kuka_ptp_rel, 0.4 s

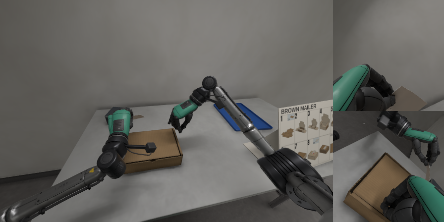R joints 57 34 -29 92 86 -101 -53, 500 -149 950, 0 0 -100, -8 100 0, 0, tips 14 46 122, 22 50 126, 3 49 124, -12 51 122, -28 88 110. L joints 50 41 -66 125 -37 -71 86, 558 63 998, 85 -8 -53, -53 -6 -85, 0, tips 15 -43 124, 20 -54 125, 4 -53 126, -12 -49 120, -28 -51 109. Torso joints 225. Base. Head -10 26. Camera 156 -16 1294, 81 -16 -56, -17 -98 3

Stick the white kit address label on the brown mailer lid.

R: PTP_REL {A1 -0.05, A2 -0.03, A3 -0.05, A4 -0.01, A5 -0.06, A6 0.05, A7 -0.01}
L: PTP_REL {A1 -2.51, A2 -15.99, A3 -6.90, A4 -0.70, A5 -10.48, A6 -17.36, A7 -5.70}
L: GRIP(0.4)
